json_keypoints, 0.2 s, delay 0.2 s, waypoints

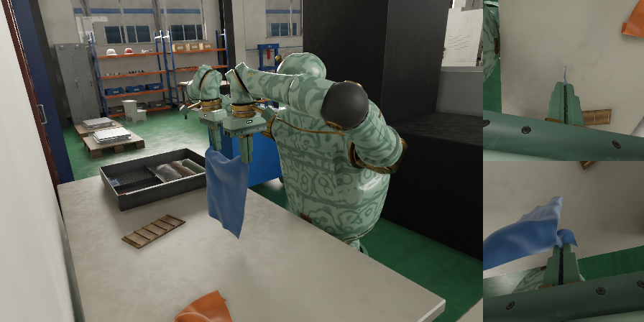R 413 -143 287, -5 0 -100, 0 -100 0, 2. L 414 40 292, 0 -2 -100, 100 1 0, 2. Base. Camera 849 753 570, -48 -82 -32, -85 52 -7
{"right": {"points": [418.9, -142.9, 407.3, 412.9, -132.2, 287.4, 412.8, -154.5, 287.5]}, "left": {"points": [414.6, 42.2, 412.0, 425.2, 40.2, 292.0, 403.3, 40.0, 292.1]}, "base": [0.0, 0.0, 0.000]}

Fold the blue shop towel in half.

{"right": {"points": [429.0, -143.2, 389.7, 406.6, -133.0, 271.8, 406.7, -153.0, 271.8]}, "left": {"points": [412.4, 47.0, 415.6, 421.6, 39.6, 295.8, 401.6, 39.6, 295.9]}, "base": [0.0, -0.1, 0.000]}
